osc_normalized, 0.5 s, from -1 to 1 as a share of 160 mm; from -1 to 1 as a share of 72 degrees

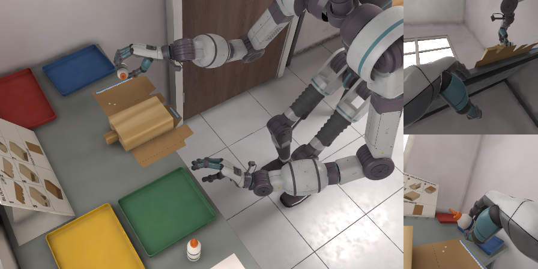R 754 -393 920, 72 -15 -68, 54 -49 68, 36, tips 22 31 153, 30 87 154, 6 87 154. L 637 37 678, 80 -48 -35, -30 17 -94, 101, tips 22 3 153, 30 -118 155, 6 -119 154. Base. Camera 1064 711 2030, -31 -50 -81, -87 49 3

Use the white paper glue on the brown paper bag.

[0.260, -0.443, -0.117, 0.429, -0.098, -0.024, 0.64, 0.000, 0.000, 0.000, 0.000, 0.000, 0.000, 0.000, 0.000, 0.000, 0.000, 0.000, 0.000, 0.000, 0.000, 0.000, -0.69, 0.000, 0.000, 0.000, 0.000, 0.000, 0.000, 0.000, 0.000, 0.000, 0.000, 0.000, 0.000]
